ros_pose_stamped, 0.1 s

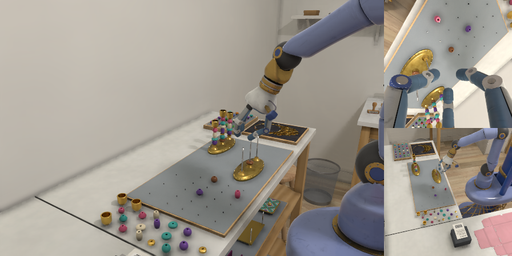R 421 -102 1014, 41 4 -91, 90 15 41, 31, tips 0 -23 147, 20 12 147, -20 12 147. Base. Camera 92 715 1330, 50 -80 -33, -85 -53 0
pose: {position: {x: 0.4215, y: -0.1018, z: 1.0141}, orientation: {x: 0.632, y: 0.745, z: 0.153, w: 0.147}}
gripper: {position: 0.0308}
thumb: {thumb_x: 0.0000, thumb_y: -0.0233, thumb_z: 0.1465}
index: {index_x: 0.0201, index_y: 0.0117, index_z: 0.1466}
middle: {middle_x: -0.0202, middle_y: 0.0121, middle_z: 0.1465}
base: {forward: 0.0000, left: 0.0000, turn_left: 0.000}

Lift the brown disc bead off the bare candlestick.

pose: {position: {x: 0.4288, y: -0.1523, z: 1.0182}, orientation: {x: 0.663, y: 0.709, z: 0.167, w: 0.170}}
gripper: {position: 0.0307}
thumb: {thumb_x: 0.0000, thumb_y: -0.0225, thumb_z: 0.1465}
index: {index_x: 0.0203, index_y: 0.0117, index_z: 0.1466}
middle: {middle_x: -0.0203, middle_y: 0.0122, middle_z: 0.1465}
base: {forward: 0.0000, left: 0.0001, turn_left: 0.000}
